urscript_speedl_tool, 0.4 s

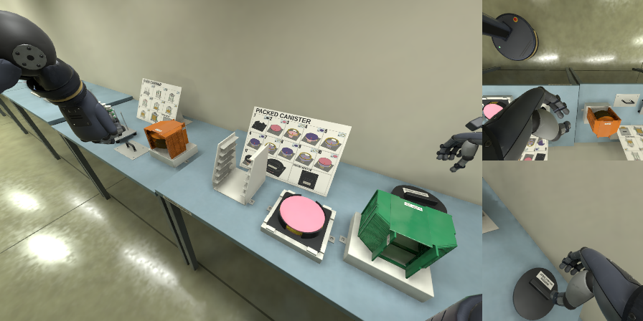R 684 380 477, -1 100 0, 24 1 97, 48, tips 15 15 124, 21 78 125, 4 78 125, -12 79 122, -27 81 109. L -325 207 414, -11 42 90, -5 -91 42, 11, tips 14 -34 124, 23 -60 126, 6 -60 125, -10 -41 66, -22 -40 59. Base. Head -17 38. Camera 604, 0 62 79, 100 0 0

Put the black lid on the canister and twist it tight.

speedl(in_tool([-0.045, 0.012, 0.215, -0.01, 0.00, 0.30]), a=5) # right
rq_move(127) # right
set_thumb([0.000, 0.000, 0.000]) # right
set_index([0.000, 0.000, 0.000]) # right
set_middle([0.000, 0.000, 0.000]) # right
set_ring([0.000, 0.000, 0.000]) # right
set_little([0.000, 0.000, 0.000]) # right
speedl(in_tool([0.000, 0.000, 0.000, 0.00, 0.00, 0.00]), a=5) # left
rq_move(226) # left
set_thumb([0.000, 0.000, 0.000]) # left
set_index([0.000, 0.000, 0.000]) # left
set_middle([0.000, 0.000, 0.000]) # left
set_ring([0.000, 0.000, 0.000]) # left
set_little([0.000, 0.000, 0.000]) # left
set_base([0.000, 0.000, 0.000])
set_head([0.00, 0.00])
